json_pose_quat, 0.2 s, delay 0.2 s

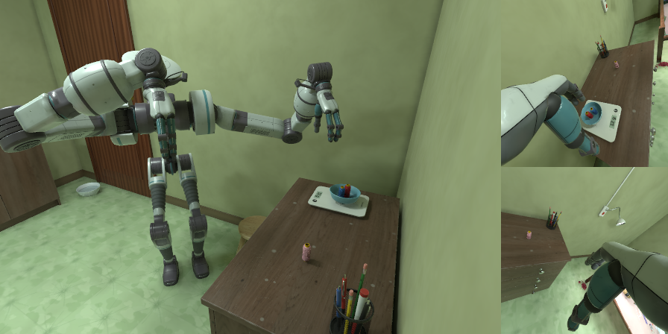R 643 16 327, 0 0 -100, 100 0 0, 119, tips 21 -14 152, 30 130 154, 6 130 155. L 552 625 274, 0 0 -100, -100 0 0, 101, tips 21 3 153, 30 -118 155, 6 -119 155. Camera 1491 25 610, -87 26 -41, 29 96 -1
{"right": {"position": [0.643, 0.016, 0.327], "rotation": [0.000, 0.707, 0.707, 0.000], "gripper": 0.119, "thumb": [0.021, -0.014, 0.152], "index": [0.030, 0.130, 0.154], "middle": [0.006, 0.130, 0.155]}, "left": {"position": [0.552, 0.625, 0.274], "rotation": [0.000, 0.706, -0.708, -0.001], "gripper": 0.101, "thumb": [0.021, 0.003, 0.153], "index": [0.030, -0.118, 0.155], "middle": [0.006, -0.119, 0.155]}}

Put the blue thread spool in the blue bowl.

{"done": true}
